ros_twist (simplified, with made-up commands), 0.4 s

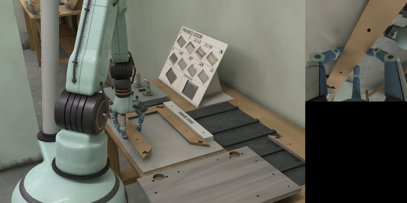R 169 240 28, 0 0 -100, -100 2 0, 59, tips 0 -43 147, 31 18 145, -28 18 146. Base. Camera -208 -932 699, 35 84 -41, 91 -41 -5

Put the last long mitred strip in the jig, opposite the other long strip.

twist: {linear: {x: -0.009, y: 0.002, z: -0.002}, angular: {x: 0.00, y: 0.00, z: 0.00}}
gripper: {position: 0.044}
thumb: {thumb_x: 0.000, thumb_y: 0.003, thumb_z: -0.002}
index: {index_x: 0.003, index_y: 0.001, index_z: 0.001}
middle: {middle_x: 0.000, middle_y: 0.000, middle_z: 0.000}
cmd_vel: {linear: {x: 0.000, y: 0.000}, angular: {z: 0.000}}
